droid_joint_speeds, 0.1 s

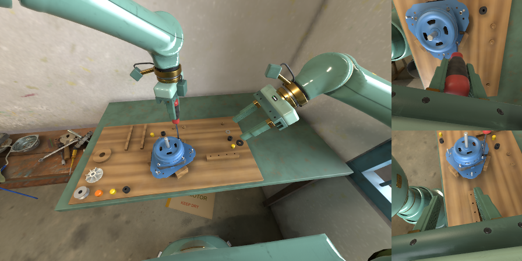R joints 73 67 -55 124 -87 81 -62, 401 -168 247, -1 71 -71, 100 1 -1, 58. L joints 141 -1 -138 84 166 -71 141, 504 25 232, 0 0 -100, 95 -32 0, 29. Torso joints 292. Base. Camera 161 -9 524, 65 -7 -75, -11 -99 0

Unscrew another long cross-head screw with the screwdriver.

[0.00, 0.00, 0.00, 0.00, 0.00, 0.00, 0.00, 0.47, 0.00, 0.00, 0.00, 0.00, 0.00, 0.00, 0.00, 1.00, 0.000, 0.000, 0.000, 0.00]
